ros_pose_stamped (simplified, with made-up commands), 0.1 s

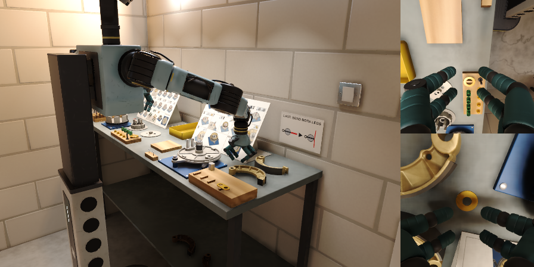R 536 -166 21, -1 -1 -100, -33 95 0, 32, tips 19 -24 109, 19 24 109, -19 24 109, -19 -24 109. L 303 335 200, -1 0 -100, -100 -2 0, 32, tips 19 24 131, 19 -24 131, -19 -24 131, -19 23 131. Base. Camera -319 -1090 527, 55 79 -29, 82 -57 0
right_pose: {position: {x: 0.5364, y: -0.1658, z: 0.0212}, orientation: {x: 0.165, y: -0.986, z: 0.002, w: 0.003}}
right_gripper: {position: 0.0323}
right_thumb: {thumb_x: 0.0186, thumb_y: -0.0243, thumb_z: 0.1095}
right_index: {index_x: 0.0186, index_y: 0.0241, index_z: 0.1094}
right_middle: {middle_x: -0.0186, middle_y: 0.0244, middle_z: 0.1091}
right_ring: {ring_x: -0.0186, ring_y: -0.0241, ring_z: 0.1088}
left_pose: {position: {x: 0.3030, y: 0.3351, z: 0.1999}, orientation: {x: 0.716, y: -0.698, z: -0.003, w: 0.001}}
left_gripper: {position: 0.0317}
left_thumb: {thumb_x: 0.0189, thumb_y: 0.0238, thumb_z: 0.1312}
left_index: {index_x: 0.0186, index_y: -0.0241, index_z: 0.1314}
left_middle: {middle_x: -0.0186, middle_y: -0.0236, middle_z: 0.1307}
left_ring: {ring_x: -0.0186, ring_y: 0.0234, ring_z: 0.1310}
base: {forward: 0.0000, left: 0.0000, turn_left: 0.000}

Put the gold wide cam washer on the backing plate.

right_pose: {position: {x: 0.5365, y: -0.1653, z: 0.0031}, orientation: {x: 0.165, y: -0.986, z: 0.002, w: 0.001}}
right_thumb: {thumb_x: 0.0186, thumb_y: -0.0245, thumb_z: 0.1095}
right_index: {index_x: 0.0186, index_y: 0.0245, index_z: 0.1095}
right_middle: {middle_x: -0.0186, middle_y: 0.0245, middle_z: 0.1090}
right_ring: {ring_x: -0.0186, ring_y: -0.0245, ring_z: 0.1087}
left_pose: {position: {x: 0.3029, y: 0.3352, z: 0.2000}, orientation: {x: 0.716, y: -0.698, z: -0.003, w: 0.000}}
left_thumb: {thumb_x: 0.0184, thumb_y: 0.0244, thumb_z: 0.1311}
left_index: {index_x: 0.0186, index_y: -0.0240, index_z: 0.1314}
left_middle: {middle_x: -0.0186, middle_y: -0.0242, middle_z: 0.1308}
left_ring: {ring_x: -0.0186, ring_y: 0.0239, ring_z: 0.1311}
base: {forward: -0.0001, left: -0.0002, turn_left: 0.000}
